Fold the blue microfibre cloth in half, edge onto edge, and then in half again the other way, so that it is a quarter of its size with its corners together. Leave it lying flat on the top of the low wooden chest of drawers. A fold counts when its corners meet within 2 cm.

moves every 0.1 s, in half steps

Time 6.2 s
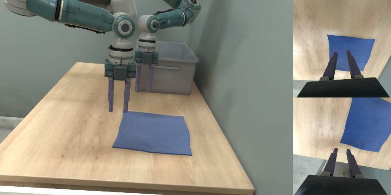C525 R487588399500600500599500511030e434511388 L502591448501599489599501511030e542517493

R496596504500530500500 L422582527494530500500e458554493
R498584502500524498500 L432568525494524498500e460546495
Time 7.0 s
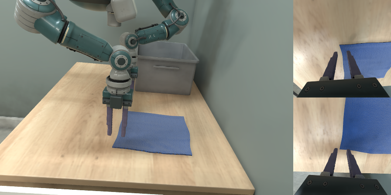C525 R486606400500600500600500497030e437521394 L488606454500599486600500497030e531529492

hold
R500524498 L500524500
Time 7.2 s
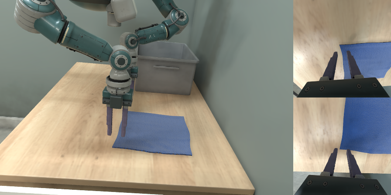C525 R486606400500600500600500497030e437521394 L488606454500599486600500497030e531529492

R500548496 L502548500
R500552500 L500552502
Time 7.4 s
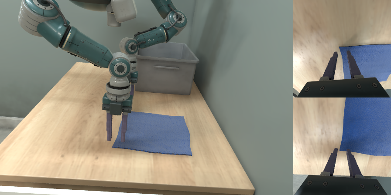C525 R486612399500600500600500497030e438523395 L488612454500599486600500497030e530531492

R500540500 L500538502
R500528498 L500526500
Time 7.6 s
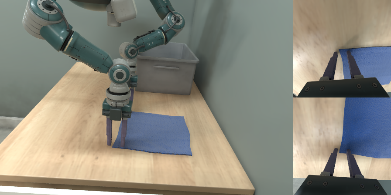C525 R486616400500600500600500497030e440525397 L488615454500599486600500497030e528532493

R500518498 L500518500
hold
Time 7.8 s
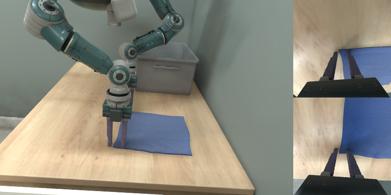C525 R487616399501600500600499497029e440525398 L488615454500599486600499497030e528532493

R498512500
hold
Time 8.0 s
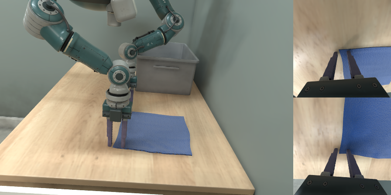C525 R487616399501600500600499497029e440525398 L488615454501599486600499497030e528532493

hold
R498508500 L500510500
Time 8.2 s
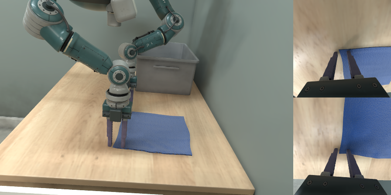C525 R487616399501600500600499497029e440525398 L488615454501599486600499497030e527533493

R498506500500502502471 L500506500500500504470
hold
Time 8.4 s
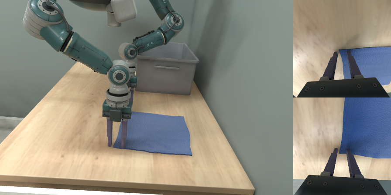C525 R487616399501600500600499497029e440525398 L488615454500599486600499498030e528533493

R498506500
hold
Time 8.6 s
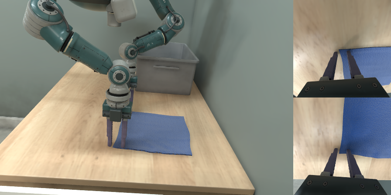C525 R487616399501600500600499497025e440525398 L488615454500599486600499498026e528532493

hold
R490506500 L494506502
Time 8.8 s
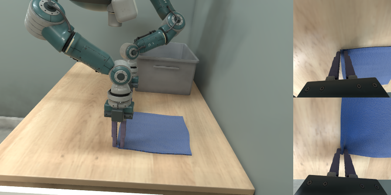C525 R488616399502600500600498497007e440525398 L489615453501599486600499497008e528532493

hold
hold
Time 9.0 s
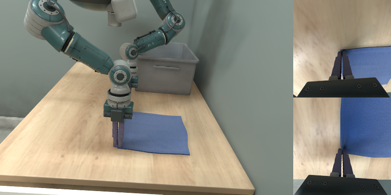C525 R488616399502600500600498497003e440525398 L489615453500599486600499497004e528532493

hold
hold
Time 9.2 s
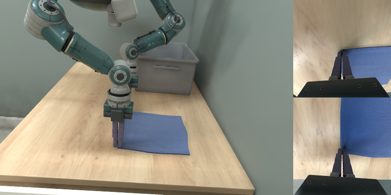C525 R488616399502600500600499497003e440525398 L489615453500599486600500497004e528532493

R472500508500508504500 L492500510502510500500
R452494513500518504500 L492494514502520500500
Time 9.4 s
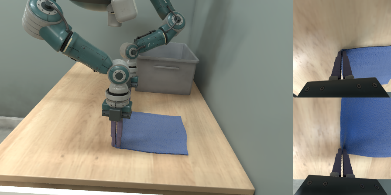C525 R485615400501600500600499493003e439525397 L488615454500599486600499493004e528532493

R434490523500528502500 L492492518500528502500
R430490529500534502500 L498492518500534500500
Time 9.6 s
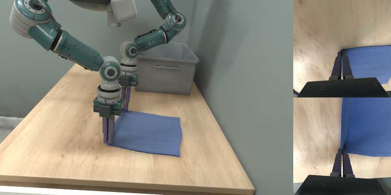C525 R478614402501600500599499483003e433525396 L487614456497599486599500483004e530531493

R429494535500538502500 L500494520500538500500e516482494
R429500541500540500500 L498498522500540500500
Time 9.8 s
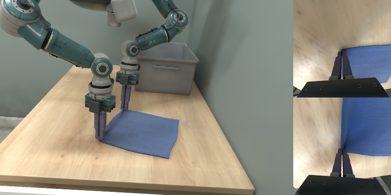C525 R471614406500600500595500470003e427524395 L487614458496599486595500470004e531530493

R429502547500540500500 L500500522500540500500
R429502549500540500500 L498500520502538500500
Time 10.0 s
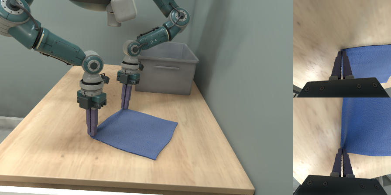C525 R464614411501600499590499457003e420525395 L487614460494599487590500457004e533528493

R433500551500538502500 L496500518502538500500
R437500551502536502500 L494500516500536500500
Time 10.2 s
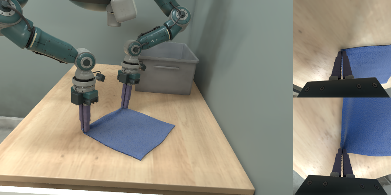C525 R457614416500600499584500446003e415525396 L487613462492599488584500446004e534527492

R447500545502526500500 L486500520500526500500
R459498535 L480496524
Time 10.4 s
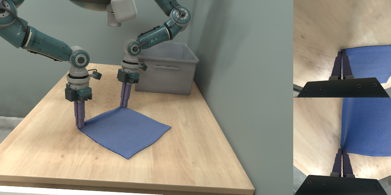C525 R452614421501600500580500439003e411525397 L485613464492599489580500439004e534526492

R480478518500504500500 L484478516500504500500
R500456500 L500456502
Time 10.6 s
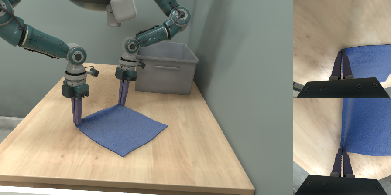C525 R450611422501600500579500439003e409525398 L483611465491599489579500439004e534527492

R522438482 L522438482e528458486
R534434473 L536434473
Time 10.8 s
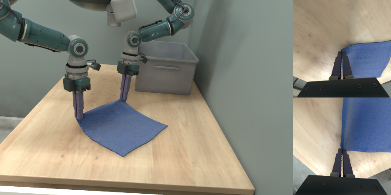C525 R453604420501600500579500439003e408522396 L486604463491599488579500439004e537523491

R547440465 L547440465
R553452459 L553452459
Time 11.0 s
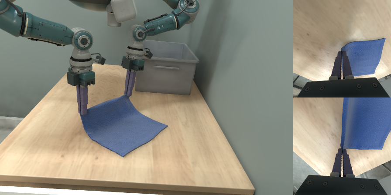C525 R458598416500600500579500439003e410520394 L491598460491599489579500439004e540517490

R563464453 L563464453
R565476451 L565476449
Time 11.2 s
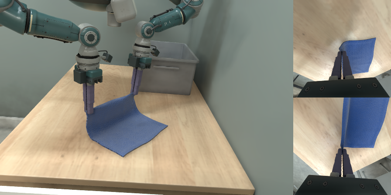C525 R464595411500600500579500439003e414519392 L497595455491599489579500439004e543512490

R559488455 L559488455
R549496461 L549496461
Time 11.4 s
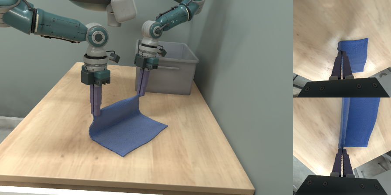C525 R470594407500600500579500439003e418519391 L503594450491599489579500439004e544509490

R530500476 L530500478
hold
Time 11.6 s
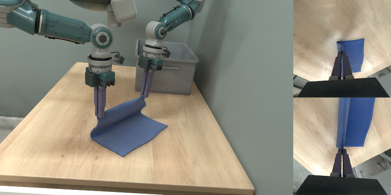C525 R473594405500600500579500439003e421519391 L506594448491599489579500439004e545508490

L502500500
hold
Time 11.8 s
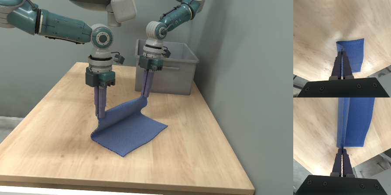C525 R473594405500600500579500439003e421519391 L506594448491599489579500439004e545508490

hold
hold
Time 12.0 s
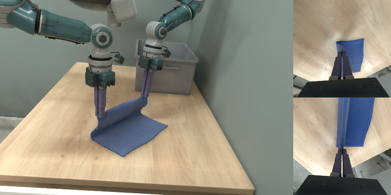C525 R473594405500600500579500439003e421519391 L506594448491599489579500439004e545508490

hold
hold
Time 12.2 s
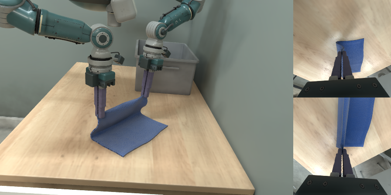C525 R473594405500600500579500439003e421519391 L506594448491599489579500439004e545508490

hold
R520508484 L520510486
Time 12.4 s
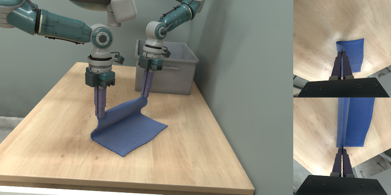C525 R473594405500600500579500439003e421519391 L506594448491599489579500439004e545508490

R542518471500498500500 L540518473
R559528461 L557530463500500500500
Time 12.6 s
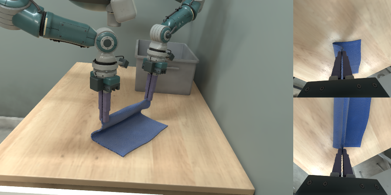C525 R478596401500600500580500440003e424520391 L511596445491599489579500439004e545508490

R561540461 L557540463500498500500e488510486
R551554467 L546556471
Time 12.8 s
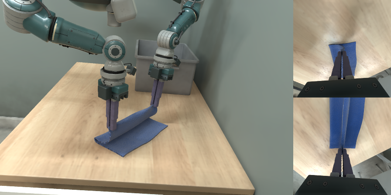C525 R484601398500600501580501440003e430521393 L516601441491599489580501440004e543509488

R540562473 L538564477
R524558484498498500500 L524558484
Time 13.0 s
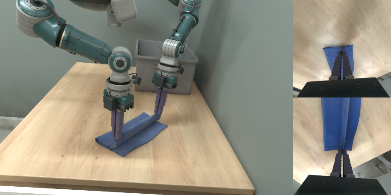C525 R488607395500600501580501440003e436524395 L520607439491599489580501440004e541512487

R512544492498498500540 L512544492498500498540
R504526496498500498540 L504524498498500498540
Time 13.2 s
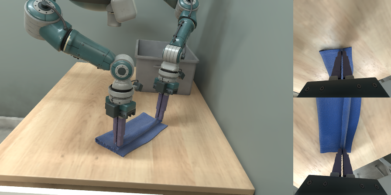C525 R488611395499600500580501441003e439525398 L521611438491599489580500440004e539516486

R500510498500500498540 L502510500500500498540
R498502500500500500540 L500500500500500500540
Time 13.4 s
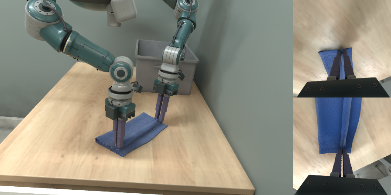C525 R488612394500600500580500441009e439526398 L521612438492599489580500440014e538516486

R500500500500500500540 L500500500500500500536
R500500502500500500531
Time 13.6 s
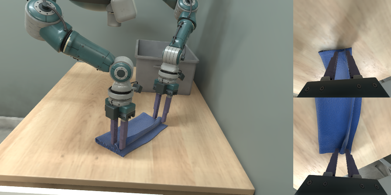C525 R488612394500600500580500441027e439526398 L521612438492599489580500440032e538516486

R500500500 L500500500
hold
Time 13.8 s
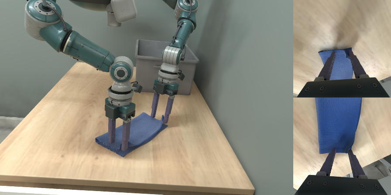C525 R488612394500600500580500441044e439526398 L521612438492599489580500440045e538516486

hold
hold
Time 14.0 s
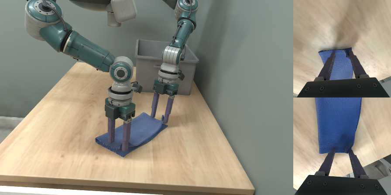C525 R488612394500600500580500441045e439526398 L521612438492599489580500440045e538516486

hold
hold
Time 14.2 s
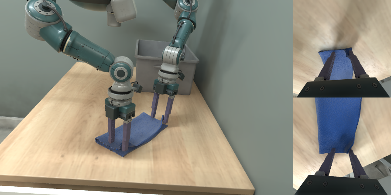C525 R488612394500600500580500441045e439526398 L521612438492599489580500440045e538516486

R500470500 L500470500
R500444500500496500500 L500444500
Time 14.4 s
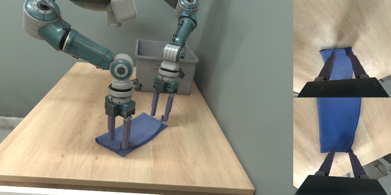C525 R488608395500600500581500441045e439525397 L521608438492599489580500440045e539515486

R500438500500470496500 L506436504
R498454500500442494500 L510450512
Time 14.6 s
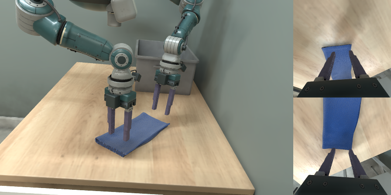C525 R488602394502600500587498452045e436522395 L522602439492599488580500440045e542511488

R496468502502424492500 L514464520
R496478502502420492497 L516474524e520474520
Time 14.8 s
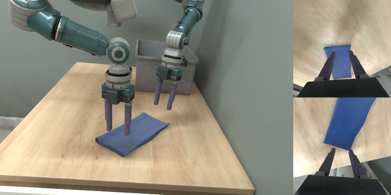C525 R488599395504600501597496477045e434520392 L523598441492599488580500440045e544508490

R496488502502420492500 L520482528
R494496504502420492500 L524486530
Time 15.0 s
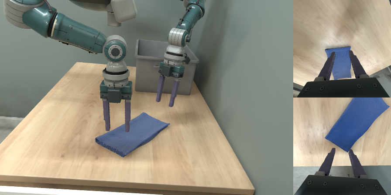C525 R487598395506600503600493505045e432518391 L525597444492599488580500440045e546506492

R494506502502420492500 L526492532
R494512502500420490500 L525494534
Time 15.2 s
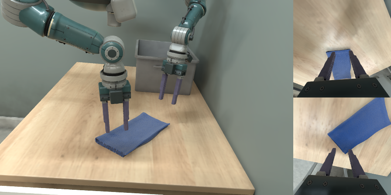C525 R487599395508599506594490532042e431517390 L528596447492599488580500440045e548505496

R494520502500422490494 L525496534
R494526502502424492500 L524494532
